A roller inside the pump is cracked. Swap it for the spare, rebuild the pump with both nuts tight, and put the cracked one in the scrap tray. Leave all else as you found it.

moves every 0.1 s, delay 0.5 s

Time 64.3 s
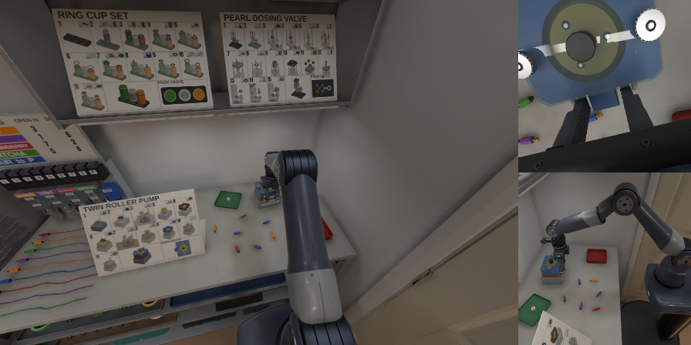C539 R513667414500600500595500530038e522568338

R490497506500554500500
R490497506500555500500
R490496506500555500500
R490497505501554499500
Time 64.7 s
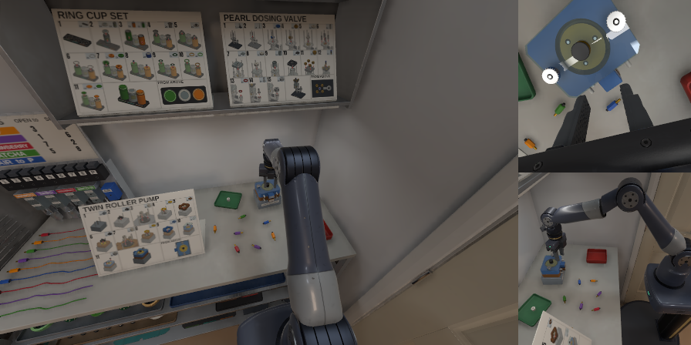C539 R510655416500600500597500474038e520567337

R490498505501554499500
R490496506501554500500
R490496506500554500500
R490497506500553500500
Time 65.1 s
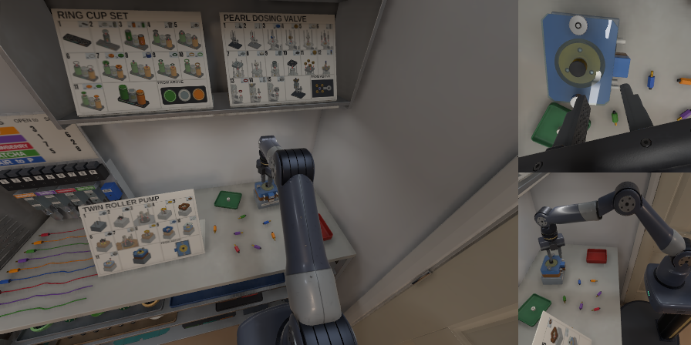C539 R505654419500600500546500411038e518570339

R491498506501551500500
R493502504501542500500
R495505503500529500500
R498503501500516500500
